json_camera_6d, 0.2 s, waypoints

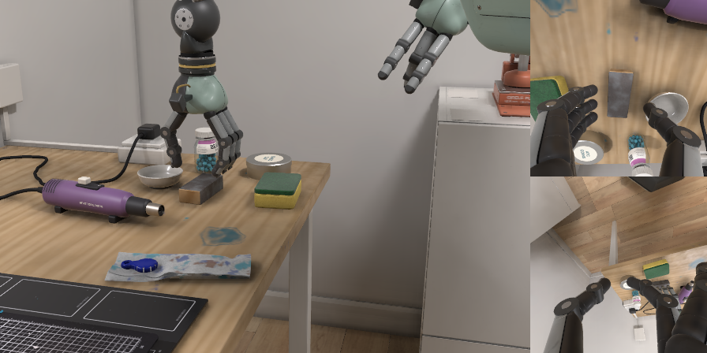R 244 -162 1054, -32 83 47, -50 27 -82, 23, tips 0 -21 145, 23 102 129, 0 19 147, -23 103 129. L -107 -26 1078, 1 95 31, -94 -10 34, 67, tips 0 46 145, 23 -38 147, 0 -39 147, -23 -39 147. Camera 366, -1 -95 -31
{"right": {"position": [0.244, -0.162, 1.054], "rotation": [0.808, 0.493, -0.323, -0.496, 0.274, -0.824], "gripper": 0.023, "thumb": [0.000, -0.021, 0.145], "index": [0.023, 0.102, 0.129], "middle": [0.000, 0.019, 0.147], "ring": [-0.023, 0.103, 0.129]}, "left": {"position": [-0.107, -0.026, 1.078], "rotation": [-0.352, 0.292, -0.889, -0.936, -0.104, 0.336], "gripper": 0.067, "thumb": [0.000, 0.046, 0.145], "index": [0.023, -0.038, 0.147], "middle": [0.000, -0.039, 0.147], "ring": [-0.023, -0.039, 0.147]}}

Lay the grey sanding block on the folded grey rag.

{"right": {"position": [0.244, -0.162, 1.054], "rotation": [0.808, 0.494, -0.321, -0.495, 0.274, -0.824], "gripper": 0.023, "thumb": [0.000, -0.021, 0.145], "index": [0.023, 0.102, 0.129], "middle": [0.000, 0.019, 0.147], "ring": [-0.023, 0.102, 0.129]}, "left": {"position": [-0.107, -0.008, 1.083], "rotation": [-0.342, 0.282, -0.897, -0.940, -0.097, 0.328], "gripper": 0.060, "thumb": [0.000, 0.040, 0.145], "index": [0.023, -0.037, 0.147], "middle": [0.000, -0.038, 0.147], "ring": [-0.023, -0.037, 0.147]}}
